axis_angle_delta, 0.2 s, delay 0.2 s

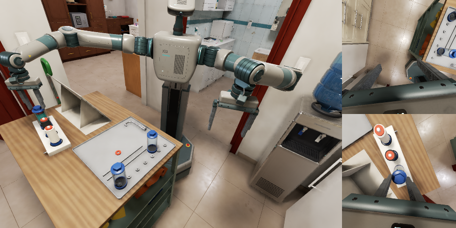R 587 -665 182, 0 0 -100, 48 -88 0, 51. L 587 345 298, 0 0 -100, 0 -100 0, 128. Base. Camera 1125 201 727, -79 -15 -60, -24 97 8

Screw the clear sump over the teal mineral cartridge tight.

right position: 0.0 0.0 0.0; rotation: 0.01 0.02 1.00 6.1; gripper: 5.0
left position: 0.0 0.0 0.0; rotation: -0.67 -0.74 0.00 0.1
base: 0.0 0.0 0.0
